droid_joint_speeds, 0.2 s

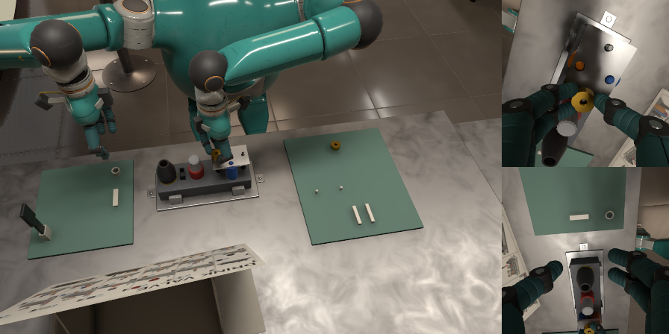R joints 118 87 -56 105 113 -112 -127, 446 -292 205, 0 1 -100, -100 1 0, 48, tips 0 -33 146, 12 32 146, -12 32 147. L joints 143 34 -89 87 -62 84 103, 452 -69 126, 1 0 -100, 92 39 0, 16, tips 0 17 145, 12 -16 146, -12 -17 146. Torso joints 377. Base. Camera 979 -81 821, -56 9 -82, 16 99 1

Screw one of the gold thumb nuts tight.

[0.00, 0.00, 0.00, 0.00, 0.00, 0.00, 0.00, 0.62, 0.000, 0.000, 0.000, 0.000, 0.000, 0.000, 0.000, 0.000, 0.000, -0.08, -0.01, 0.11, -0.01, -0.08, 0.08, -0.70, 0.99, 0.000, 0.000, 0.000, 0.000, 0.000, 0.000, 0.000, 0.000, 0.000, 0.000, 0.000, 0.000, 0.00]
